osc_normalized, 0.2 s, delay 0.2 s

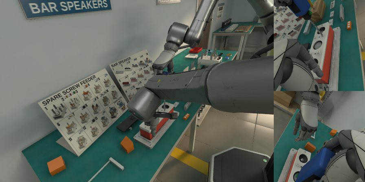R 546 181 252, 0 0 -100, 43 90 0, 35, tips 14 25 134, 26 76 135, 7 77 135, -11 47 60. L 533 366 124, 0 0 -100, -33 95 -1, 7, tips 16 -34 135, 17 -67 135, 7 -47 80, -11 -43 71. Base. Camera 354 772 565, 44 -75 -49, -89 -45 -11

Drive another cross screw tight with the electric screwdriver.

[0.002, -0.002, -0.008, 0.000, 0.000, 0.000, 0.60, 0.000, 0.000, 0.000, 0.000, 0.000, 0.000, 0.000, 0.000, 0.000, 0.000, 0.000, 0.000, 0.000, 0.000, 0.000, 0.000, 0.000, 0.000, 0.86, 0.000, 0.000, 0.000, 0.000, 0.000, 0.000, 0.000, 0.000, 0.000, 0.000, 0.000, 0.000, 0.000, 0.000, 0.000]
